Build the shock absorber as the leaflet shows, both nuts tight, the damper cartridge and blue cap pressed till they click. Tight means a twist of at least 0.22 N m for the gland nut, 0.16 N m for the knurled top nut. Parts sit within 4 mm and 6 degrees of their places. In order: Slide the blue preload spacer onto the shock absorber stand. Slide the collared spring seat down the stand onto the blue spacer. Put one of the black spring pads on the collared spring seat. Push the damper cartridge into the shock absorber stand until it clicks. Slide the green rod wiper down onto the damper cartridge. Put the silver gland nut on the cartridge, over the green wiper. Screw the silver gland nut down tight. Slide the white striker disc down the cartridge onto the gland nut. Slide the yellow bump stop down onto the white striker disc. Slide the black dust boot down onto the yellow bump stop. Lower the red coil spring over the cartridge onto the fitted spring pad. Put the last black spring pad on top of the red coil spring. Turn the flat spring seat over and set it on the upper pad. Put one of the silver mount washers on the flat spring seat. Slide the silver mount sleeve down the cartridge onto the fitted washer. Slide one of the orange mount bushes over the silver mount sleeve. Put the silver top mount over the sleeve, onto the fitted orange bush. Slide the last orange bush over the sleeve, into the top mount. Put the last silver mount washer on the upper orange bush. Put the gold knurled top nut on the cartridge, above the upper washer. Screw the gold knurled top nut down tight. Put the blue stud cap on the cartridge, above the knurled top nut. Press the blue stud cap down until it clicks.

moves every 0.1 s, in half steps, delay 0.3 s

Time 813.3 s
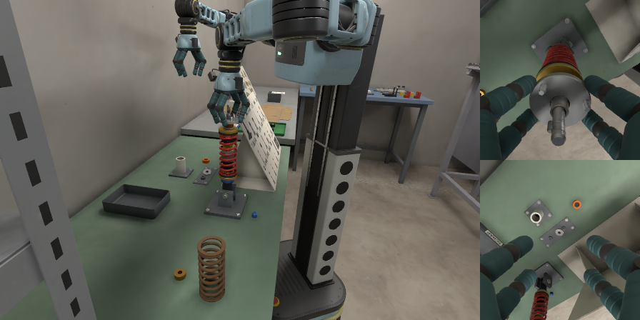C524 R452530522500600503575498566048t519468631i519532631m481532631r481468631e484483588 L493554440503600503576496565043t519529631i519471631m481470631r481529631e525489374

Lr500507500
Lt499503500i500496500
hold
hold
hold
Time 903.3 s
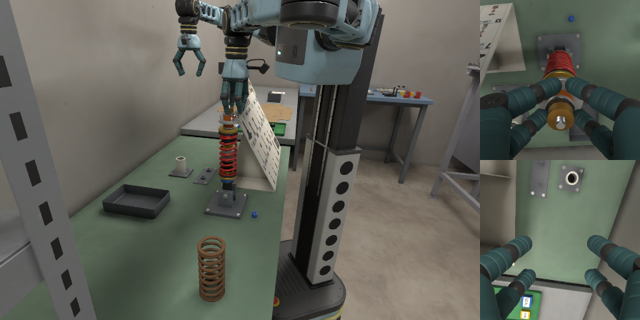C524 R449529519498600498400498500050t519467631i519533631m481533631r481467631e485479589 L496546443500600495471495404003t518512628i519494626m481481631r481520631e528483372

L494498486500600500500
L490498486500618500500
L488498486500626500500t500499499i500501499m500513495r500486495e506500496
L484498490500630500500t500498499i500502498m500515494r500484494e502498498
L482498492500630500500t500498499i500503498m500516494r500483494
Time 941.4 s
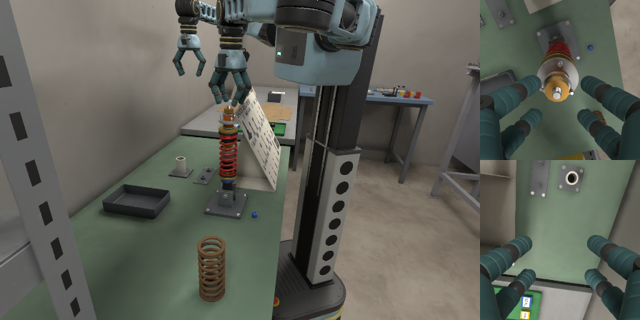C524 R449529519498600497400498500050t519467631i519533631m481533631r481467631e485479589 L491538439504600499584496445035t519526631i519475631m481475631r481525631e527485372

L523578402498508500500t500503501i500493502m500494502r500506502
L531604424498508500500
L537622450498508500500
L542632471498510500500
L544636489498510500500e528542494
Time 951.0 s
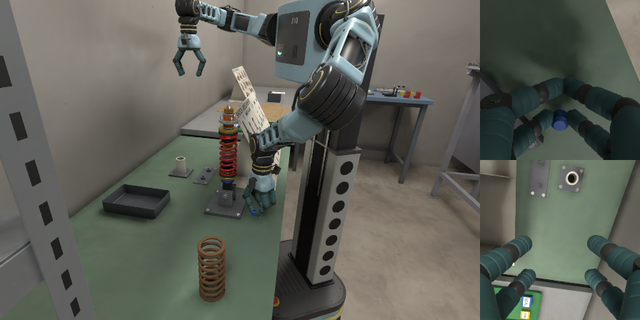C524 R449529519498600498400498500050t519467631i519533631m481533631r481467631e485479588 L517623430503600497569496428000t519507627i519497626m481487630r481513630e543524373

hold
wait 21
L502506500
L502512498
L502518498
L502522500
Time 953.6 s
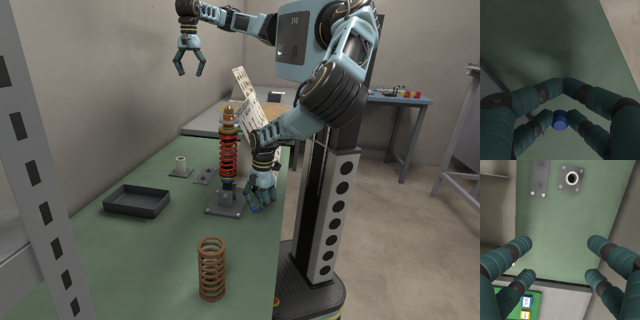C524 R449529519498600498400498500050t519467631i519533631m481533631r481467631e485479588 L517621430503600497569496428000t519507627i519497626m481487630r481513630e544522372

L502520500
L502518500
L502514500
L502512500
hold
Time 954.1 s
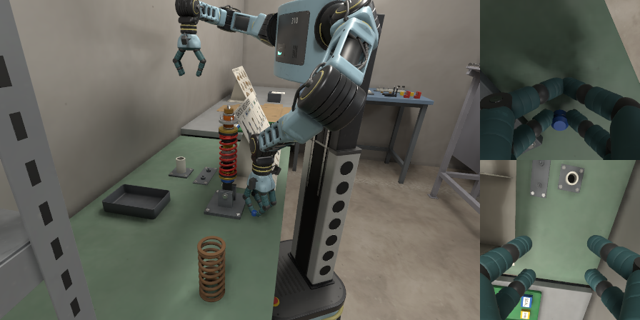C524 R449529519498600498400498500050t519467631i519533631m481533631r481467631e485479588 L517625429503600497569496428000t519507627i519497626m481487630r481513630e543524373

Lt500489495i500516490m500528484r500472484
Lt500495498i500509495m500520490r500480490
Lt500507502i500492502m500503498r500497498
Lt500515504i500481505m500490501r500509501
Lt500515503i500480504m500489501r500511501
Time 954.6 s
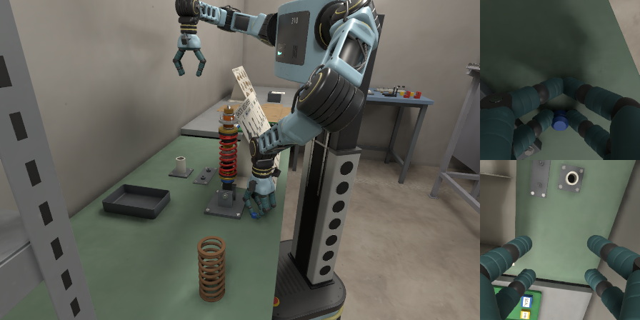C524 R449529519498600498400498500050t519467631i519533631m481533631r481467631e485479588 L517626429503600497569496428000t519508627i519497626m481487630r481513630e543525374

Lt500510502i500486503m500488501r500512501
Lt500506501m500490501r500510501
Lt500504501i500497501m500493501r500507501
Lt500504501
hold
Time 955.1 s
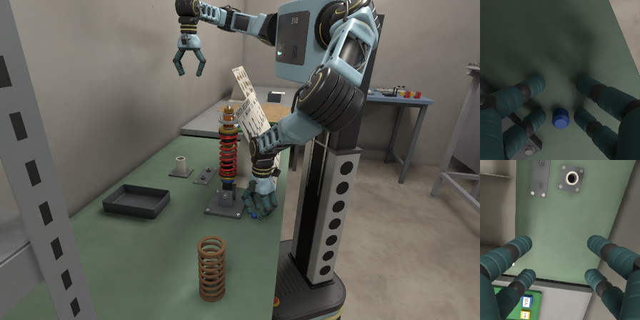C524 R449529519498600497400498500050t519467631i519533631m481533631r481467631e485479588 L517626430503600497569496428028t519522630i519478630m481477630r481524630e543525374

Lt500501500i500500501r500501500
Lt500496499i500506499m500506499r500494499
Lt500492498i500511497m500512497r500488497
Lt500492498i500512496m500513497r500487497
Lt500504501i500494501m500499501r500501501
Li500490502m500494502
Lt500508502
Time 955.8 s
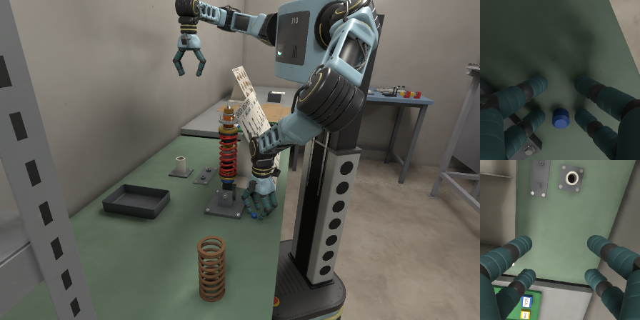C524 R449529519498600498400498500050t519467631i519533631m481533631r481467631e485479588 L517627429503600497569496428016t519518629i519485629m481482629r481518629e543525374

Lt500505501i500496501m500495501r500505501
Lt500504501i500498501m500496501r500504501
hold
Lm500497501r500503501
L500502496
L498502492
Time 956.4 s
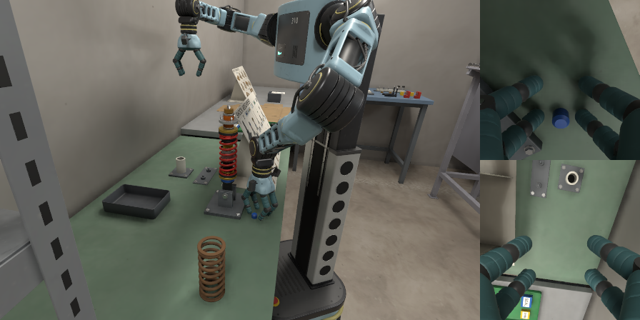C524 R449529519498600497400498500050t519467631i519533631m481533631r481467631e485479588 L517626430503600497569496428032t519525631i519477631m481476631r481524631e543525374

Li500498500
hold
Lt500500501i500499500
Lt500495500i500505500m500504500r500496500
Lt500493499i500507499m500507499r500494499
Lt500486495i500519493m500520493r500480493
Lt500478491i500531486m500532485r500468485
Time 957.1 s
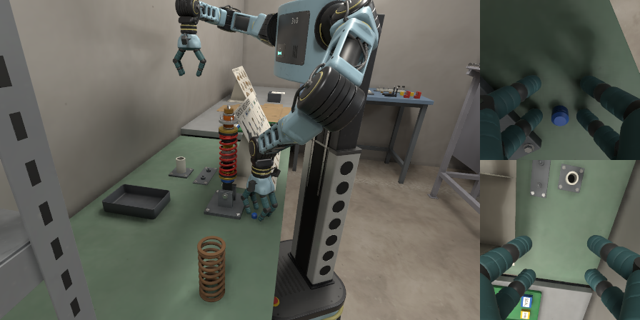C524 R449529519498600497400498500050t519467631i519533631m481533631r481467631e485479588 L516626429503600497569496428035t519526632i519475631m481475631r481525631e543524373

Lt500478490i500532483m500533482r500467482
L502500500t500487494i500520489m500528485
Li500515491r500472484
L502498500
L502494500m500528484
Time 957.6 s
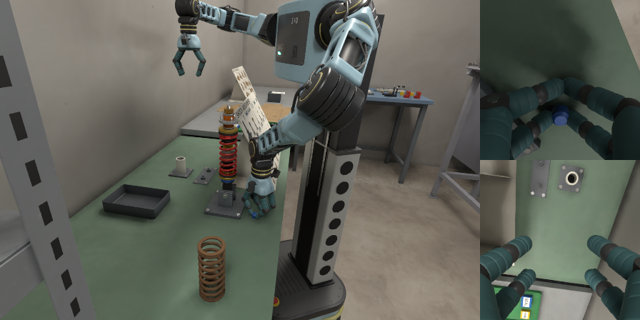C524 R449529518498600498400498500050t519467631i519533631m481533631r481467631e485479588 L516626429503600497569496428000t519508626i519498624m481487628r481513628e543525373

L502488500i500514491r500473484
L502484500i500514492r500473485
L502476498t500490496m500528485
L502470498
L502472500i500514492m500527485
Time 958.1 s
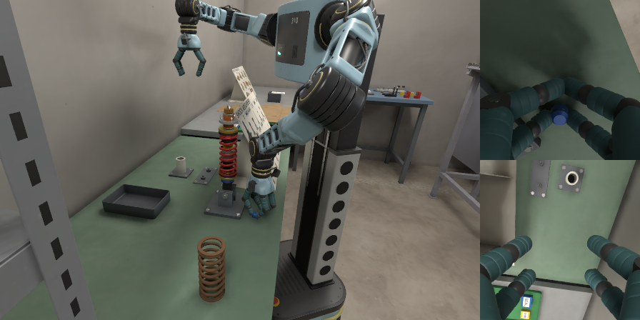C524 R449529519498600498400498500050t519467631i519533631m481533631r481467631e485479588 L516626429503600497569496428000t519508626i519498624m481486629r481513629e543524373

Lt500491495i500513492m500526485r500474485
Lt500492496i500512493m500525487r500475487
Lt500493497i500511494m500524488r500476488
Li500510494r500477488
Lm500523488
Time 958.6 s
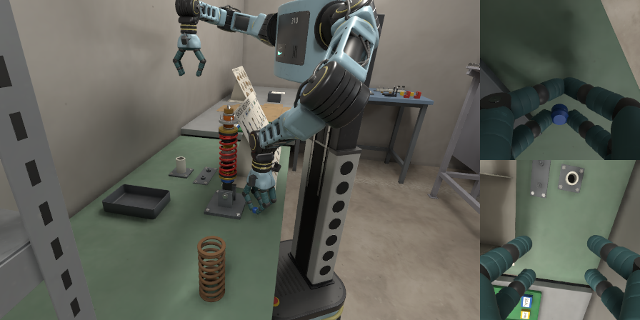C524 R449529519498600498400498500050t519467631i519533631m481533631r481467631e485479588 L516621429503600497569496428000t519508627i519497625m481486629r481513629e544522371

Lt500494497i500509495m500522489r500478489
L504496502
L504492506
L506486512i500508495
L508478518
L510472522500498500500
L510464526500496500500i500509495
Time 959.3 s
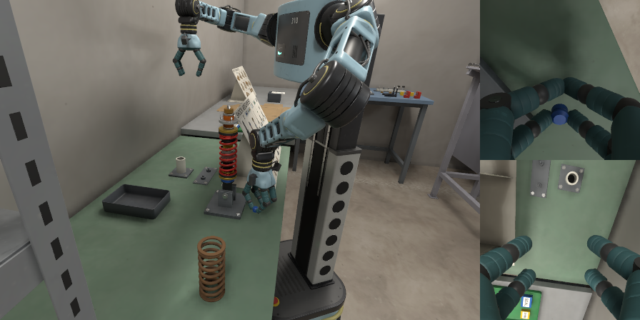C524 R449529518498600498400498500050t519467631i519533631m481533631r481467631e485479588 L517620429503600497569496428000t519508627i519497625m481486629r481514629e544522371

L508456530500494500500
L508448534500490500500
L506440538500486500500
L505432542500484500500
L505422546500482500500
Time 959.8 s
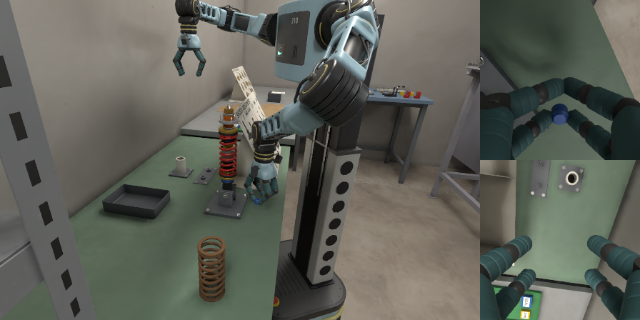C524 R449529519498600498400498500050t519467631i519533631m481533631r481467631e485479588 L518615433503600497570496429000t519508627i519497625m481486629r481514629e543521371

L505412548500480500500
L505404552500478500500
L503398554500476500500
L499392558500474500500
L497386560500472500500
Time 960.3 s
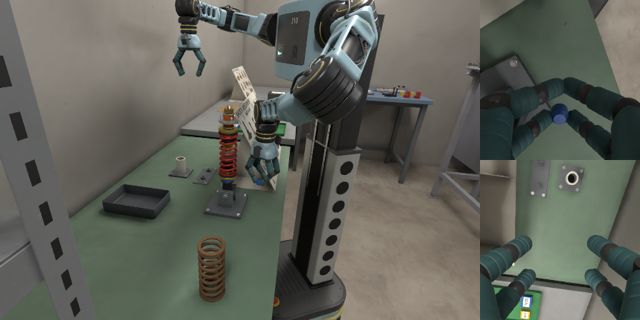C524 R449529519498600498400498500050t519467631i519533631m481533631r481467631e485479588 L519599442503600498579496438000t519508627i519497625m481486629r481514629e539520373

L493382560500472500500
L489380556500472500500
L485382550500472500500
L481386544500474500500e433464545
L478394536500476500500e436446539
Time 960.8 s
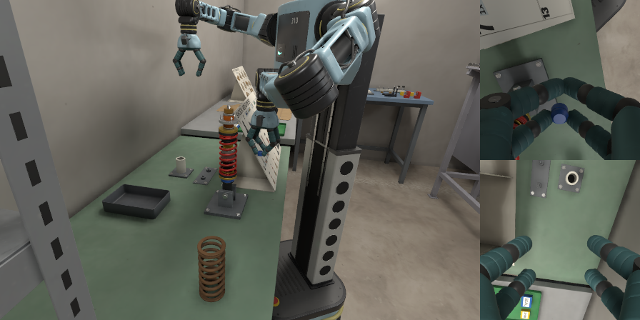C524 R449529519498600498400498500050t519467631i519533631m481533631r481467631e485479588 L518580452504600499588496452000t519508627i519497625m481486629r481513629e531519378

L474402530500478500500e442430531
L472412522500480500500e452422523
L472418514500480498500e464428518
L468428504500482498500e478434506
L466434496500484500500e488434496
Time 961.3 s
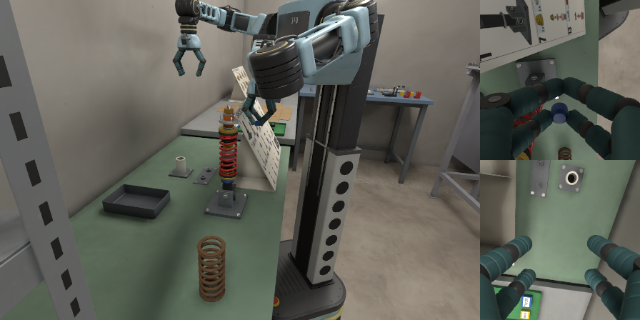C524 R449529519498600498400498500050t519467631i519533631m481533631r481467631e485479588 L514558460503600499595497468000t519508627i519497625m481486629r481513629e518512386

L462444486500484500500e498444490
L460452478500486500500e506458484
L458462471500486500500
L456468465500486500500
L456478459500486502500
